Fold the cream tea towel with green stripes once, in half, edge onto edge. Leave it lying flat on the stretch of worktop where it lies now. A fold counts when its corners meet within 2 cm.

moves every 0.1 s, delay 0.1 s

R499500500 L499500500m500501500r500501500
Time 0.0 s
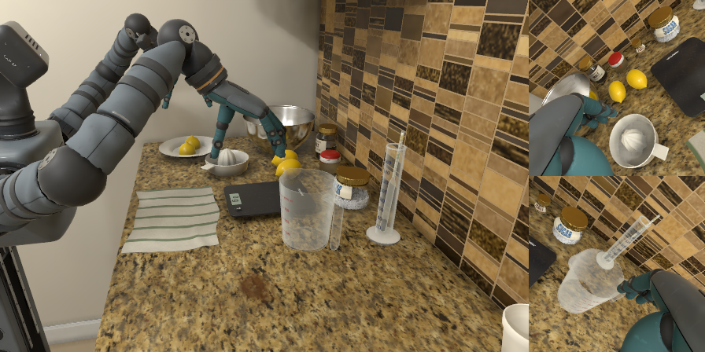C525 R492563416500600500598500520096t515488623i521606624m504606625r487607622l472604602e436552365 L448563506500600500402500480096t515512623i521394624m504394625r487393622l472396602e382549542

R494500500t500506501i500494501m500494500r500494500l500496502 L496500498t500494501i500506501m500506500r500506500l500504502
R486501501t500511501i500489501m500488500r500488500l500491504 L493501494t500489501i500511501m500512500r500512500l500509504
R478502502t500512501i500488501m500488500r500488500 L489502491t500488501i500512501m500512500r500512500
R473503503t500512500i500488500m500488500r500488500 L487503489t500487500i500512500m500512500r500512500
R470504504t500512500i500489500m500488500r500488500l501495503 L486503488t500488500i500511500m500512500r500512500l501505503
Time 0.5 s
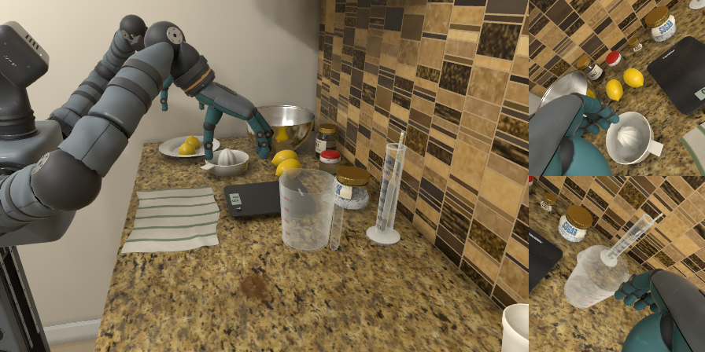C525 R485564417500600500598500520079t515500624i521593626m504594625r488594622l472596606e435553363 L444564503500600500402500479079t515500624i521407626m504406625r488406622l472404606e382549543

R467504505t500512500i500489500m500488500r500488500l501490503 L484504487t500488500i500511500m500512500r500512500l501510503
R463505505t500512500i500489500m500488500r500488500l500487503 L482505486t500488500i500511500m500512500r500512500l500513503
R461505505t500504500i500498500m500499500r500495500l500490501e492497492 L481505485t500496500i500502500m500501500r500505500l500510501
R460505505t501516498i500492499m500496499r500496500l500492500e489492492 L481504484t501483498i500508499m500504499r500504500l500508500
R459505505t500501500i500496500m500496500r500497500l500498500e488489493 L481504484t500499500i500504500m500504500r500503500l500502500
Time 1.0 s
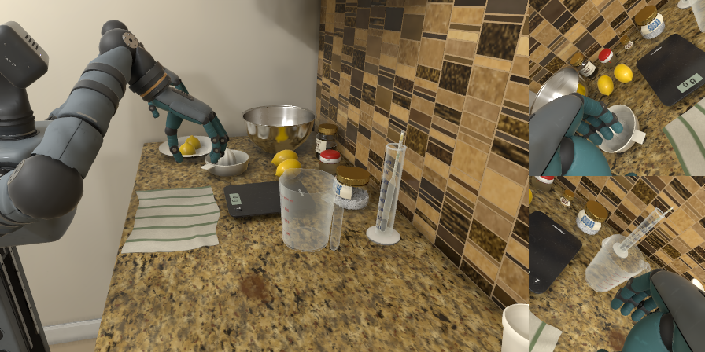C525 R466566419500600500598500520050t515515624i521579626m504580625r488579622l472582609e432552357 L436567496500600500402500479049t515485624i521421626m504420625r488422622l472418609e380548543

R459505506t500502500l500497500e487487495 L481505484t500499500l500503500
R460505506t500503500i500497500m500499500e488488497 L481505484t500494499i500504500m500502500
R462505505t501519496i500490498m500497499 L482505485500501500500t500501500i500500499m500501500
R463504505t500499500i500501500m500499500 L483505486i500499500
R466504505500500500500e492488503 L484504487
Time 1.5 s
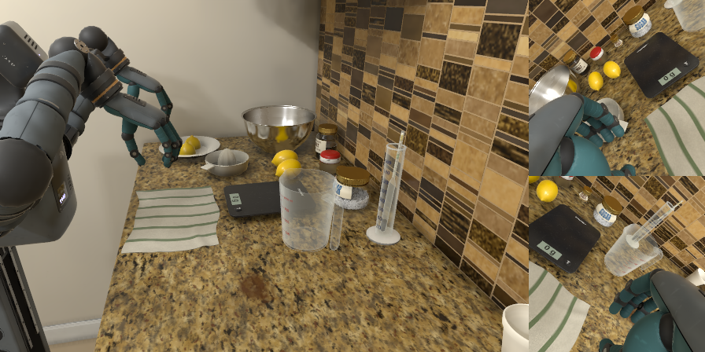C525 R444569422500600500598500520027t516530623i521569624m504575625r488576622l472578609e425546354 L426570487501600500402501480037t515478624i521427625m504425625r488424622l472422609e379545541

R469504505i500506501e488485501 L485503488
R473503504e490488502 L487503489
R478502503500500501500e494492503 L489503491
R486502501 L493502494
R494501500
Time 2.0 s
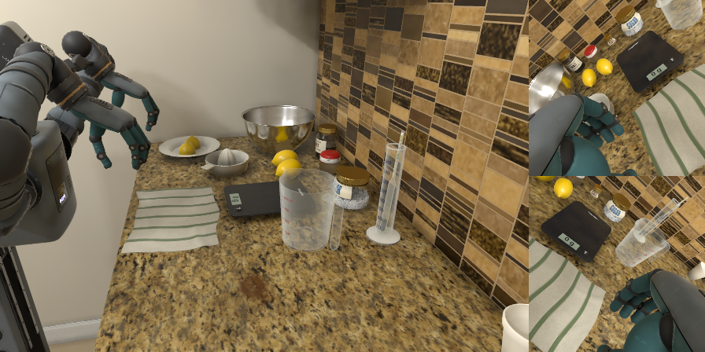C525 R429571424500600500598500520041t515519624i521575625m504575625r488576622l472578609e420540355 L419572481500600500402500480041t515481624i521425625m504425625r488424622l472422609e379542539

hold
hold
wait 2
L498499500
R498499500 L498499499
L498499499
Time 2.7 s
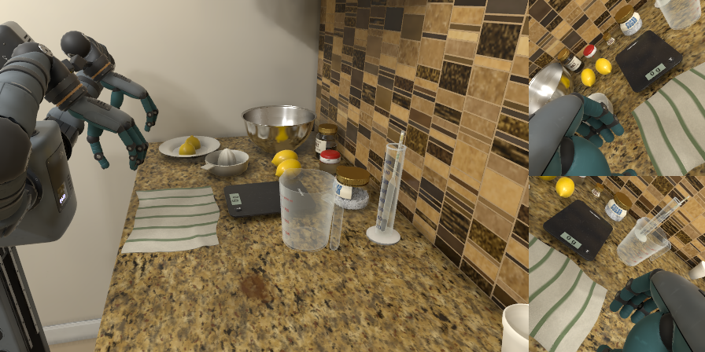C525 R429571424500600500598500520041t515519624i521575625m504575625r488576622l472578609e420539356 L419571481500600500402500480041t515481624i521425625m504425625r488424622l472422609e379542539

hold
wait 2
R499502500 L499502500
R499507499e501507500 L499507500e498506500
R499513499e500515500 L499513499e498513500
R499519500e500520500 L499519499e500520500
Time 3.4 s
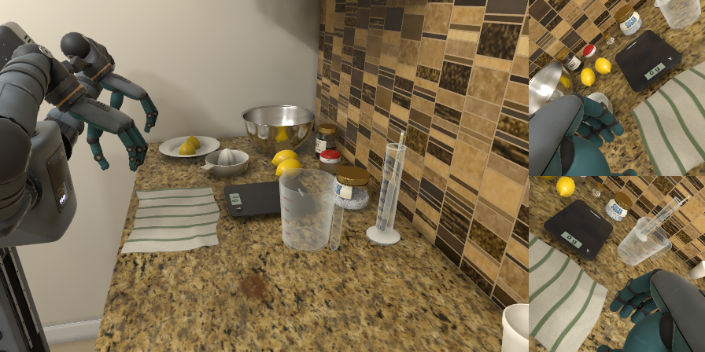C525 R429573424500600500598500520041t515519624i521575625m504575625r488576622l472578609e420540356 L419573481500600500402500480041t515481624i521425625m504425625r488424622l472422609e378543539

R499524500e501522500 L499524500e501523501
R499525500e502522500 L499525500e500523501
R499523500e501522500 L499523500e500522501
R498521499e500521500 L498521500e500521500
R498519499e500520500 L498519499e501521500
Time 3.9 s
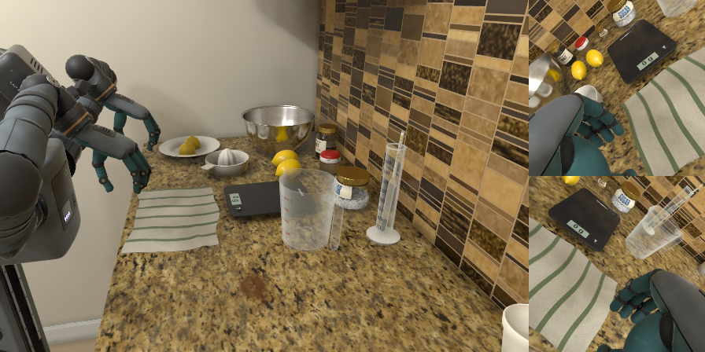C525 R429586424500600500598500520041t515519624i521575625m504575625r488576622l472578609e420552356 L419586481500600500402500480041t515481624i521425625m504425625r488424622l472422609e378554539

R499520500e501521500 L499520499e501521500
R499520500e501521501 L499521500e500521500
R499520500e501521500 L499520500e500521500
R499521500e500521500 L499520500e501521500
R499520500e500521500 L499520500e501521500
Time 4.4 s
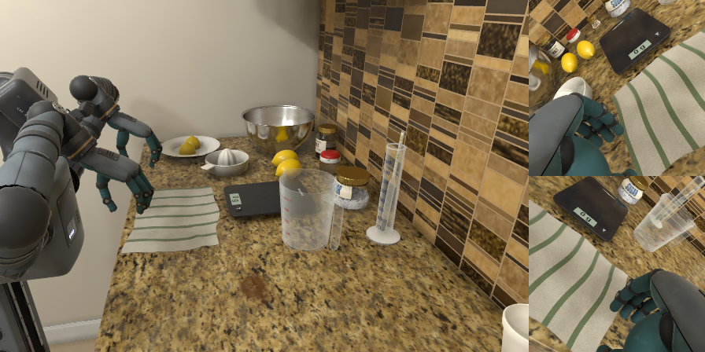C525 R428597424500600500598500520041t515519624i521575625m504575625r488576622l472578609e420564356 L419597481500600500402500480041t515481624i521425625m504425625r488424622l472422609e378566539

R499518499e500520500 L499519500e500520500
R499515499e500519501 L499515499e500519499
R499510500e499514501 L499509499e500514499
Re500506501
hold
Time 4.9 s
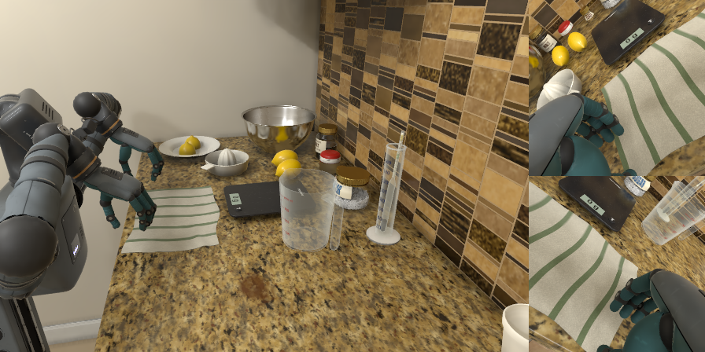C525 R429606424500600500598500520041t515519624i521575625m504575625r488576622l472578609e419574356 L419606481500600500402500480041t515481624i521425625m504425625r488424622l472422609e378576539

hold
hold
R500512500500501498500 L500513501500501499500
R500522501501501497500 L501523501500501498500
R500522502 L500522501
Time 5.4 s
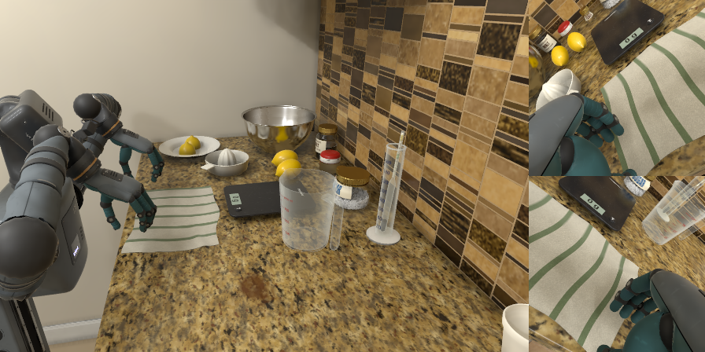C525 R429608424501600500598499519041t515519624i521575625m504575625r488576622l472578609e420574356 L419608481501600500402501481041t515481624i521425625m504425625r488424622l472422609e378577539

R499517500 L499517500
R499511499 L499511500
R499507499 L499506500
R499503500 L499504499
hold
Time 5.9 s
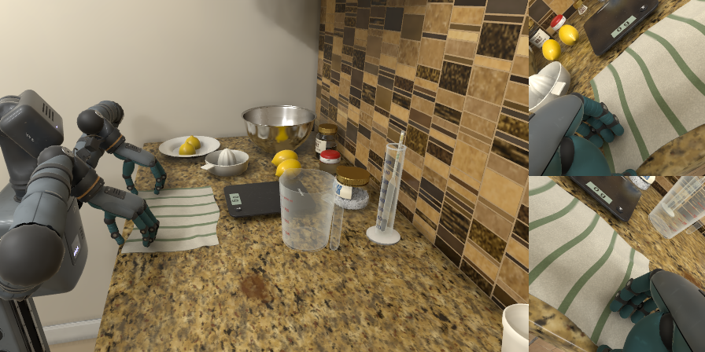C525 R429617425502600501598498519041t515519624i521575625m504575625r488576622l472578609e422577355 L419617481502600500402502481041t515481624i521425625m504425625r488424622l472422609e378580541

hold
L499500500
R499500500
R499502500 L499501500
R499503500 L499503500
R499504499 L499505500
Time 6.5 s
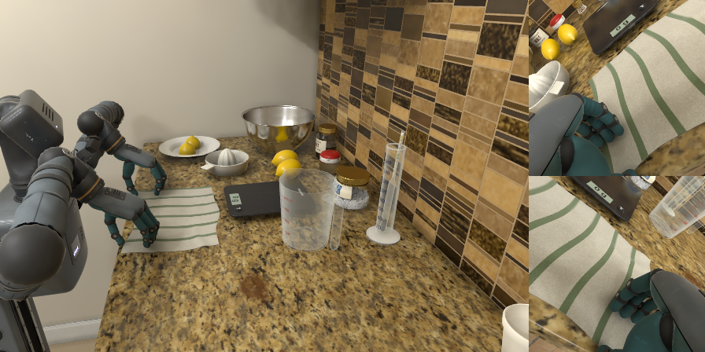C525 R429617425502600501598497519041t515519624i521575625m504575625r488576622l472578609e422577355 L419617481502600500402502481041t515481624i521425625m504425625r488424622l472422609e379580541

Lt500500501
Rt500499501
R500503500
L499504500
Rt500502500i500497500m500497500r500497500l500498500 Lt500497500i500503500m500503500r500503500l500502500
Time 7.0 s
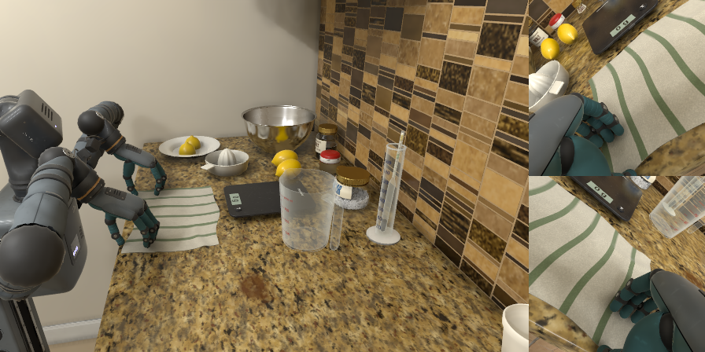C525 R429617425502600501598498519041t515519625i521575625m504575625r488576622l472578609e422577355 L419617481501600499402501481041t515481625i521425625m504425625r488424622l472422609e379581542

Rt500505500i500495500m500495500r500495500l500496500 Lt500494500i500505500m500505500r500505500l500504500
Ri500495500m500495500r500495500l500496500 L499503500i500505500m500505500r500505500l500504500
R499503499t500505500i500495500m500495500r500495500l500495500 Li500506500m500505500r500505500l500505500
Rt500506500i500495500m500495500r500495500l500495500 Lt500493500i500506500m500505500r500505500l500505500
Rt500506500i500494500m500495500r500495500l500495500 Li500506500m500505500r500505500l500505500
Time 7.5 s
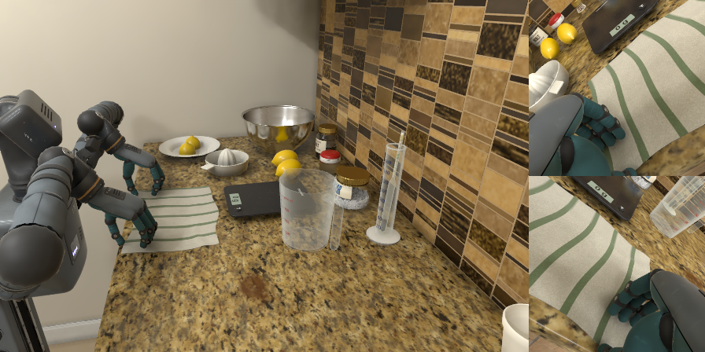C525 R429617425502600501598498519033t515521625i521568626m504568625r488569622l472572609e422577355 L419617481501600500402501481033t515480625i521432626m504432625r488431622l472428609e379581541

Rt500507500i500494500m500495500r500495500l500495500 Lt500492499i500506500m500505500r500505500l500505500
Rt500508499i500494500m500495500r500495500l500495500 Lt500490499i500506500m500505500r500505500l500505500
R501503500t500509499i500494500m500495500r500495500l500495500 Li500506500m500505500r500505500l500505500
Rt500509499i500494500m500495500r500495500l500494500 Li500506500m500505500r500505500l500506500
R501502500t500508500i500494500m500495500r500494500l500494500 Lt500490499i500506500m500505500r500505500l500506500
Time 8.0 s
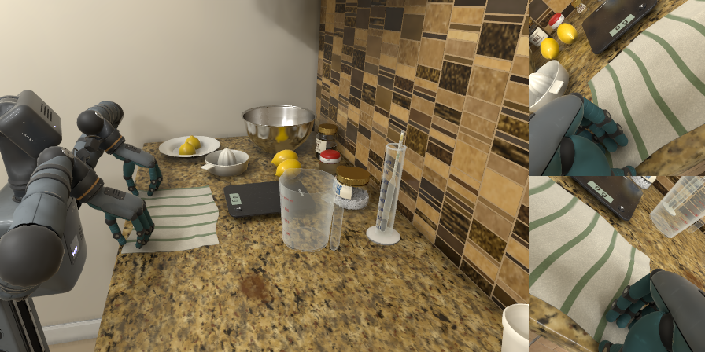C525 R428617425502600501598498519020t515525625i521559626m504560625r488561622l472564609e422577355 L419617481501600500402501481021t515477625i521441626m504440625r488439622l472436609e379581541

Ri500494500m500495500r500494500l500494500 Lt500490499i500506500m500505500r500505500l500506500
R501503499t500508500i500494500m500495500r500494500l500494500 L500503500t500489499i500507499m500505500r500505500l501506500
Rt500510499i500493499m500495500r500494500l500494500 Lt500490499i500507499m500505500r500505500l501506500
Rt500511499i500493498m500495500r500494500l501494500 Lt500490499i500506499m500505500r500506500l500506500
Rt500512499m500495500r500494500l501494500 Lt500490499m500505500r500506500l500506500
